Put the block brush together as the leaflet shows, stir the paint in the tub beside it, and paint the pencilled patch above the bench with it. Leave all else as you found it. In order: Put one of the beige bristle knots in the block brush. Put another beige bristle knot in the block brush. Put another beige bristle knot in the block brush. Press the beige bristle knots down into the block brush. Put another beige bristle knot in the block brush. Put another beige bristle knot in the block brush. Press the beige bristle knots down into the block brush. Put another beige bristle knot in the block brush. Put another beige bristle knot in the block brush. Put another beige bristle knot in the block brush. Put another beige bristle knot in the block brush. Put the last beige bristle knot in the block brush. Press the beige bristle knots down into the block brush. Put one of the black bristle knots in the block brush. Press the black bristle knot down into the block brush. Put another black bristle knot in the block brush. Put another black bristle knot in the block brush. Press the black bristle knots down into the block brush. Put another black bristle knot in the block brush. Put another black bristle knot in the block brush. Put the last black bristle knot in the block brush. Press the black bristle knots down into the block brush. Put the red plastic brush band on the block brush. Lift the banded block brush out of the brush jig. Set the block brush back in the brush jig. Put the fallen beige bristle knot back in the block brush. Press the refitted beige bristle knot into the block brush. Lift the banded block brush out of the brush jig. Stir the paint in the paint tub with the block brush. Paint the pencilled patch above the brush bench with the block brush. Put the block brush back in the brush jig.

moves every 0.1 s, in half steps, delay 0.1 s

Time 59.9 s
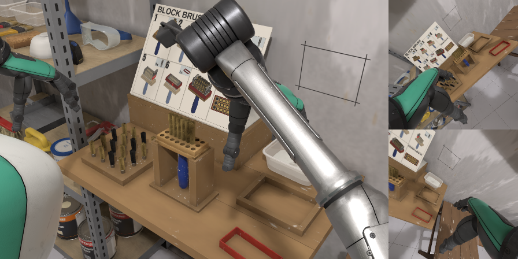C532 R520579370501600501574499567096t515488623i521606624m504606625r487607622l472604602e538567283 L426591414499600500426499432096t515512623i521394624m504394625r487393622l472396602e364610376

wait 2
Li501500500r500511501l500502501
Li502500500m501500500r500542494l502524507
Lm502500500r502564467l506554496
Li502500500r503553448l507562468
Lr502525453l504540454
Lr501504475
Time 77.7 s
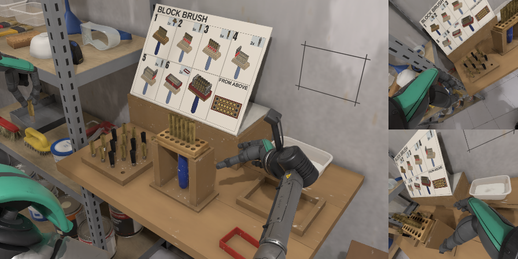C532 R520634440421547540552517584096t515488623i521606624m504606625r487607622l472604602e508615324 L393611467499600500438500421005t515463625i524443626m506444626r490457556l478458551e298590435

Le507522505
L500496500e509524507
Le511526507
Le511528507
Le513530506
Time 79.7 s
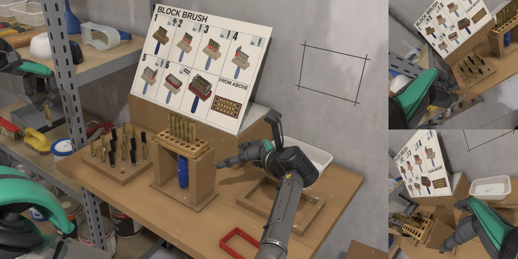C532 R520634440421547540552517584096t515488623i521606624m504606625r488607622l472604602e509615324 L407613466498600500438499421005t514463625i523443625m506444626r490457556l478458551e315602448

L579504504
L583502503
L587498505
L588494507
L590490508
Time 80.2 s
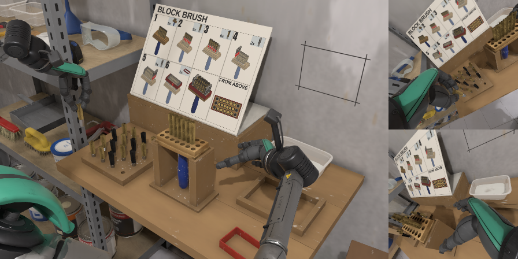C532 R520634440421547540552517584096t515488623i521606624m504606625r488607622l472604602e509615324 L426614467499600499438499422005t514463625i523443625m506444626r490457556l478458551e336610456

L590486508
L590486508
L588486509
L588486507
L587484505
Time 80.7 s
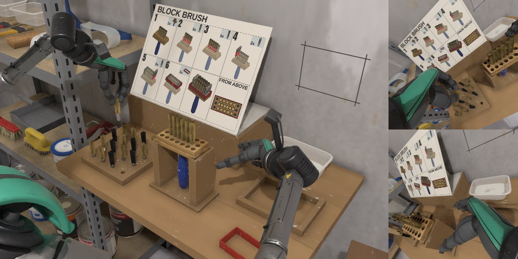C532 R520634440421547540552517584096t515488623i521606624m504606625r488607622l472604602e509615324 L450610469498600499438499422004t514463625i523443625m506444626r490457556l478458551e362609459

L585486499
L580488494
L575492488
L572494482
L566498477
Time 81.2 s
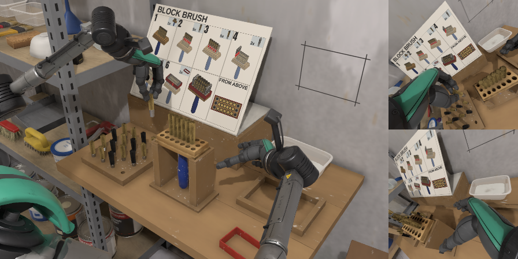C532 R520634440421547540552517584096t515488623i521606624m504606625r488607622l472604602e509615324 L472608468498600500438499422004t514463625i523443625m506444626r490457556l478458551e382603457

L559502472
L553504471e534480485
L545504472e525472493
L526502482
L509502495
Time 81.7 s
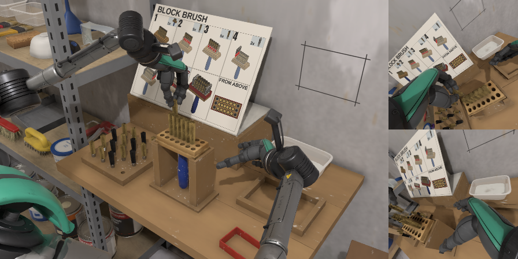C532 R520634440421547540552517584096t515488623i521606624m504606625r487607622l472604602e509615324 L486609460499600500438499421004t514463625i523443625m506444626r490457556l478458551e394598452

hold
hold
hold
hold
L498504498
L498510498
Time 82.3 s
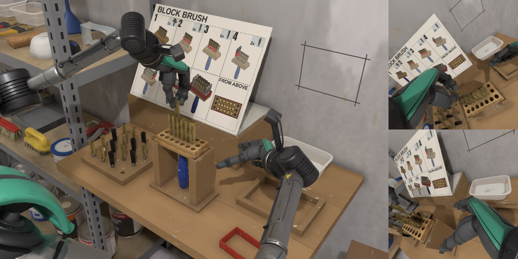C532 R520634440421547540552517584096t515488623i521606624m504606625r488607622l472604602e509615324 L486608461499600500438499421004t514463625i523443625m506444626r490457556l478458551e394598452

L498514498
L497514496
L496512497t502489496i499507498m500504498
L496512497
L498514498
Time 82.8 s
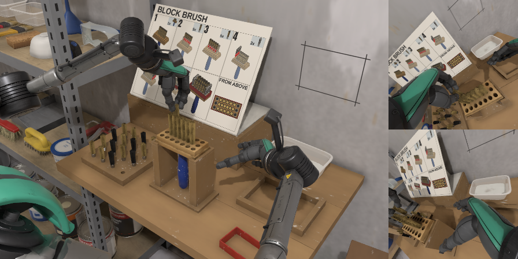C532 R520634440421547540552517584096t515488623i521606624m504606625r488607622l472604602e509615324 L486611460500600500438500422004t515462624i524442625m506444626r490457556l478458551e393600452

hold
Lt501493498i498510497m500507497
hold
L500510500
L500500500
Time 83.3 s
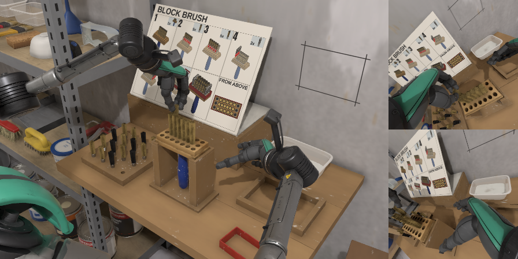C532 R520634440421547540552517584096t515488623i521606624m504606625r488607622l472604602e509615324 L486611460500600500438500421004t515461624i524442626m506443626r490457556l478458551e393600452

L500490500
L500488500500510500500
L500492500500520500500t502489497i499507497m500504498
L500498502500526500500
L500498502500528500500
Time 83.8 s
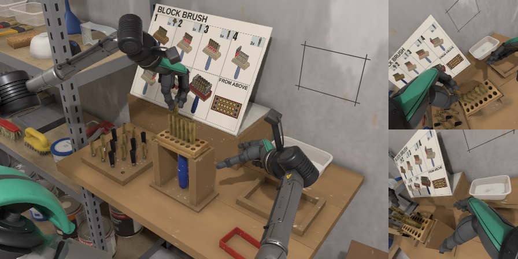C532 R520634440421547540552517584096t515488623i521606624m504606625r488607622l472604602e509615324 L486610460499600500433499426004t515464624i524443626m506445625r490457556l478458551e393599453

L500500502498532498500
L502500502498534498500e483500508
L502500502498536500500
L500498502498538500500
L500500502498538500500
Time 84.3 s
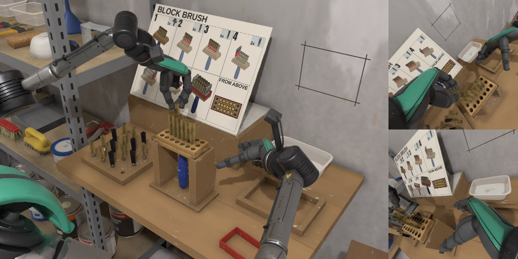C532 R520634440421547540552517584096t515488623i521606624m504606625r488607622l472604602e509615324 L486610460499600499414499449004t515463625i524443625m506444626r490457556l478458551e389599454

L500500500498540500500
L500500500498540498500
L500500500498540498500
L500500500498538500500
L502500500498538500500
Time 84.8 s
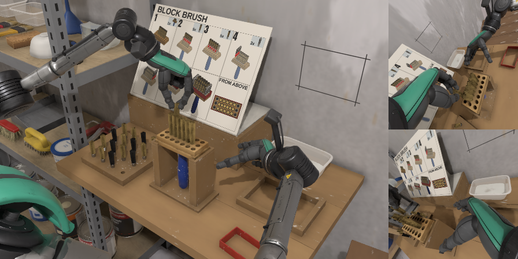C532 R520634440421547540552517584096t515488623i521606624m504606625r488607622l472604602e509615324 L486610461498600498401498486004t515463625i524443625m506444626r490457556l478458551e389600454

L502500500498536500500
L502500502498534498500
L500498502500532498500
L500498500500532500500
L500498500498528500500
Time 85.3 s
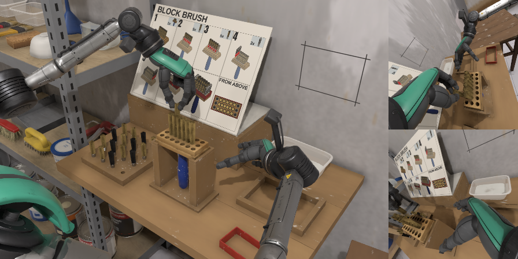C532 R520634440421547540552517584096t515488623i521606624m504606625r488607622l472604602e509615324 L486610461498600497401498515004t515463625i524443625m506445625r490457556l478458551e391599454

L500500502498522500500
L500500500500514500500
hold
hold
hold
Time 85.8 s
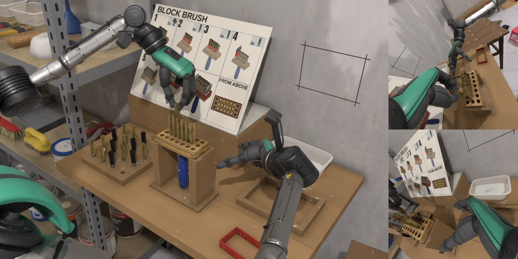C532 R520634440421547540552517584096t515488623i521606624m504606625r488607622l472604602e509615324 L486610461497600497405498532004t515463625i524443625m506445625r490457556l478458551e394597452

hold
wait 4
L494504501499500492500
L490508499500500486500
L490512501498500488500
L496510501
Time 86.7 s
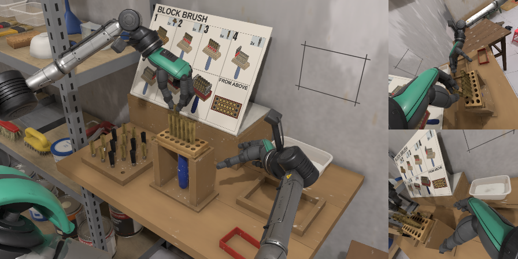C532 R520634440421547540552517584096t515488623i521606624m504606625r488607622l472604602e509615324 L485611461504600497405505532004t515463625i524443625m506445625r490457556l478458551e389601454

L500512500
L502512498
L500512500
L500508500
L498506500
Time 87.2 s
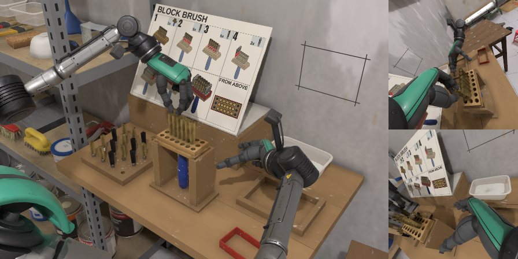C532 R520634440421547540552517584096t515488623i521606624m504606625r488607622l472604602e509615324 L485614461504600496405505532004t515463625i524443625m506445625r490457556l478458551e389603453

hold
hold
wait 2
Lt500494498i499504498m500502499
Lt500499500i500501500m500501500
Lt500501500i500499500m500499500
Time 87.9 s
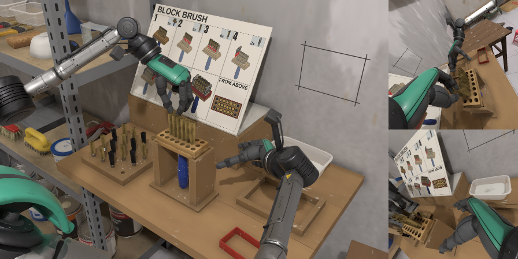C532 R520634440421547540552517584096t515488623i521606624m504606625r488607622l472604602e509615324 L485615461504600496405505532005t515463625i524443625m506444626r490457556l478458551e389603453

Lt500502500i500498500m500498500
Lt500502500i500498500m500497500
Lt500503500i500497500m500497500
Lt500503500i500496500m500496500
Li500498500r500502502l500501501
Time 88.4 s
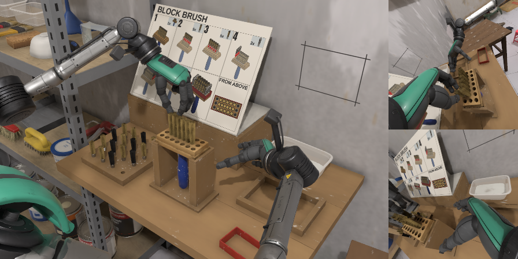C532 R520634440421547540552517584096t515488623i521606624m504606625r488607622l472604602e509615324 L485615461504600496405505532011t515467625i525439625m506441626r490457556l478458551e389603453

Li499500500r500502506l501502505
Lr500500505l500501504
Lr500501504l501501503
Lr500500502l500500502
Lr500500502
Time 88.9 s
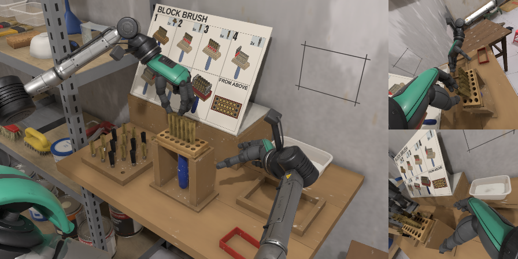C532 R520634440421547540552517584096t515488623i521606624m504606625r488607622l472604602e509615324 L485615461504600496405505532015t515468625i524439625m506438626r490460562l478460555e389603453

Lr500500502l500500502
Lr500500502
Lr500500502l500500502
Lr500500502
L500494500r500500502
L500484498l501501501
L506482497t500494500i500505500m500506500
L513488494
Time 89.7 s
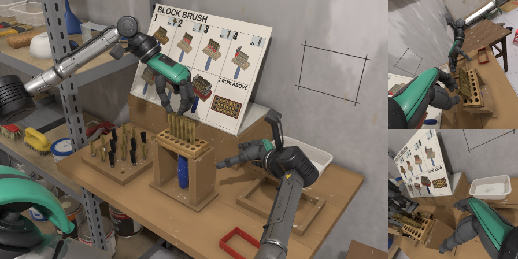C532 R520634440421547540552517584096t515488623i521606624m504606625r488607622l472604602e509615324 L485613461504600497405505532015t515468625i524439625m506439626r490459566l479461559e390602453

L515496492t500494500i500505500m500506500
L511500494t500494500i500506500m500506500
L508502497t500494500i500505500m500506500
L504506497t500496499m500502499
L500510498t500494498i499503499m500504498r500500499
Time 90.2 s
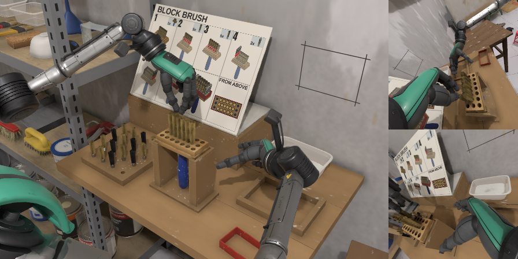C532 R520634440421547540552517584096t515488623i521606624m504606625r488607622l472604602e509615324 L488612460504600496405505532000t515460625i524446626m506448626r490459566l479461559e392601452

L498514500t501490496i499505498m500505497r500500497l500499498
L500518500t501488496i499506498m500507497l501500497
L502522500r500500497l501500497
L502522500r500500497l501500498
L502522500500500502500r500500497l500500498
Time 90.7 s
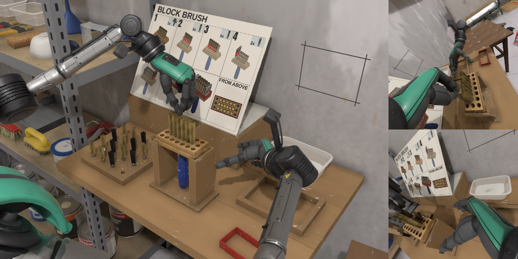C532 R519634440421547540552516584096t515488623i521606624m504606625r488607622l472604602e509615324 L488613460505600497405506532000t515456624i524449625m507449625r490459563l479461557e391602452

Lr500500497l500500498
Lr500500497l500500498
Ll500499498
Lr500499497l500499498
Ll500499498
L502526500
L502530500r500499499l500499499
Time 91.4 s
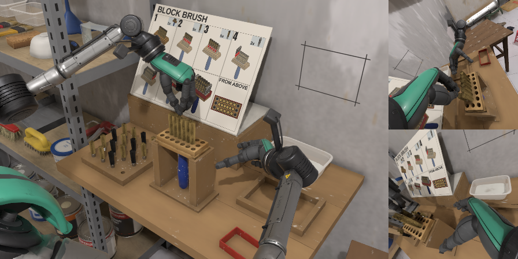C532 R519634440421547540552516584096t515488623i521606624m504606625r488607622l472604602e509615324 L488613460505600497405506532000t515456624i524449625m507449625r490459557l479460552e391602452

L502534500
L502538500r499499499l500499499
L504540499i498505498r499499499
L504540499
hold
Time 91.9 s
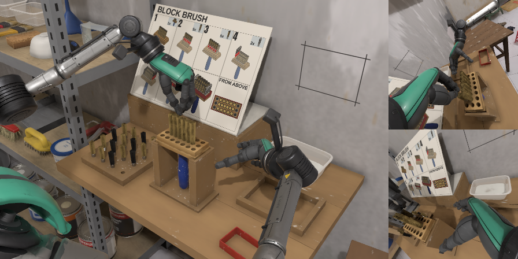C532 R519634439421547540552516584096t515488623i521606624m504606625r488607622l472604602e509615324 L488613459506600498405506532000t514455623i524448626m507448626r490458556l478458551e391602452

Lr500499500
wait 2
L504526501t501493498i499504498m499506497
L504514501t501495499m499505498
L504502501t501496499i499503499l500500501
L500496500m499504498r500500501e497492504
L490494503t500499499i500500499m500500499r500501502
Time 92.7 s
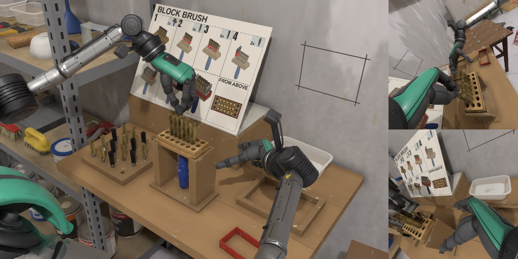C532 R520634440421547540552517584096t515488623i521606624m504606625r488607622l472604602e509615324 L488613460504600497405505532000t515456624i524448625m507449626r490457556l478458551e391601453

L481498507t500507500i500494500m500493500r500502506l501502505
L484510504t500512500i501489501m500489500r500502507l501502507
L492522501i500490500m500490500r500501504l500501504
L500522500t500508500i500494500r500500502l500500502
L500518502r500500502l500500502
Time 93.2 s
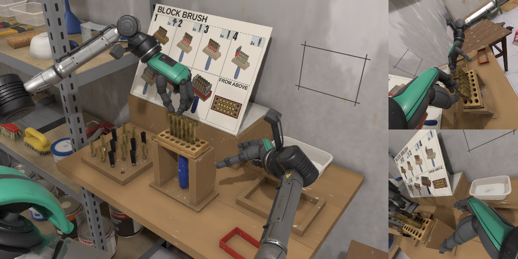C532 R520634440421547540552516584096t515488623i521606624m504606625r488607622l472604602e509615324 L485614460504600497405505532011t515466624i524439626m506440625r490459563l478460557e389603454

Ll501501503
Lr500500502
hold
Lt500496500i500505500m500505500r500501501
hold
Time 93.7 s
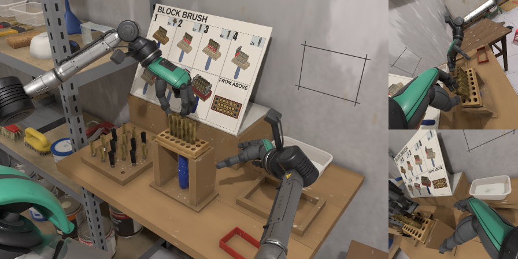C532 R520634440421547540552517584096t515488623i521606624m504606625r488607622l472604602e509615324 L485616461504600497405505532016t515469624i524437625m507438625r490459565l479461560e388604454

Li500505500m500505500
Lt500497500i500499500m500505500
L500500500t500501500m500505500
Lm500505500
Lt500499500i500503500m500501500
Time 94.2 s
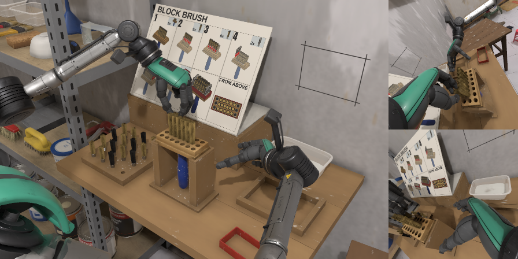C532 R520634440421547540552517584096t515488623i521606624m504606625r487607622l472604602e509615324 L485617461504600497405505532009t515467624i524439626m507447626r490460566l479461560e388604454

Lt500495499i499504499m500501499r500500498l500499498
Li499504499r500500497l500500497
Lt500495499i499504499
Lm499501499r500500497l500500498
Lr500499498l500499498
L500496498r500499498
L498494498
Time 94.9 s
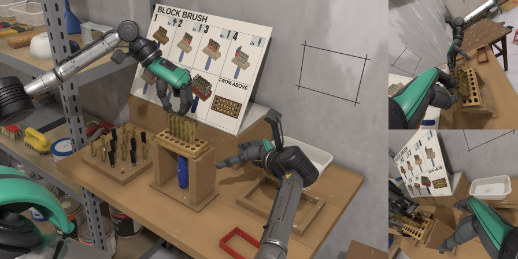C532 R520634440421547540552517584096t515488623i521606624m504606625r488607622l472604602e509615324 L485617461504600497405505532006t515465624i524441626m506447624r490460562l479460556e388604454

L498492500
hold
L500496500
hold
hold
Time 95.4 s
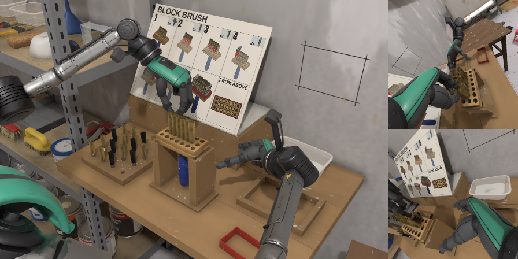C532 R520634440421547540552517584096t515488623i521606624m504606625r488607622l472604602e509615324 L485616461504600497405505532006t515465624i524441626m506447624r490459561l478460555e388603454

hold
L498502498
L498504498t501497499i500503499
L500504500t500499500i500501500
L500502500t500501500i500499500m500499500
Lt500501500i500498500m500498500
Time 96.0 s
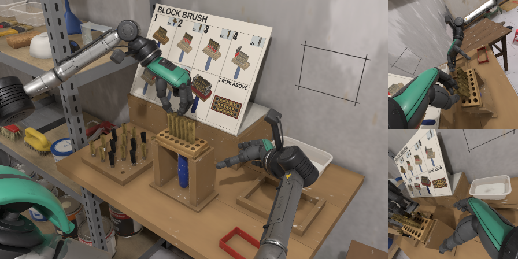C532 R520634440421547540552517584096t515488623i521606624m504606625r488607622l472604602e509615324 L485616461504600497405505532007t515466625i524440626m506447624r490459561l478460555e388604454

Lt500502500i500498500m500497500
Lt500503500i500497500m500497500
Lm500497500
Lt500501500m500495501r500500502l500500502
Li500500499m500495501r500501503
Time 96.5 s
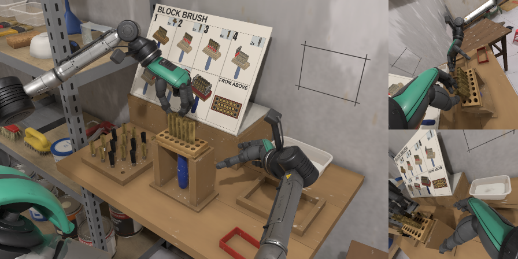C532 R520634440421547540552517584096t515488623i521606624m504606625r488607622l472604602e509615324 L485616461504600497405505532014t515469624i524437626m506442624r490459561l478460556e388604454

Li500501499
L500498500r500500502l500500502
L500488500m501499500r500500502
L500476498t500503500i500498500m501497500
L500466498t500505500i500495500m500494500l501501501
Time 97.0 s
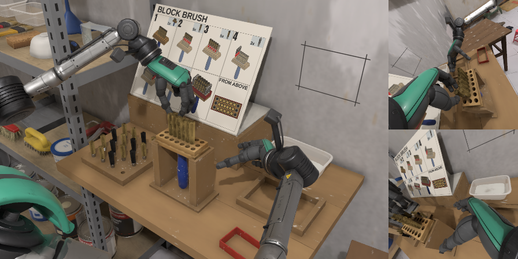C532 R520634440421547540552517584096t515488623i521606624m504606625r487607622l472604602e509615324 L485615461504600497405505532015t515468624i524438625m506439625r490460565l478460558e388604454

L500464500r500500501
L498476500
hold
hold
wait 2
L491498507500494500500
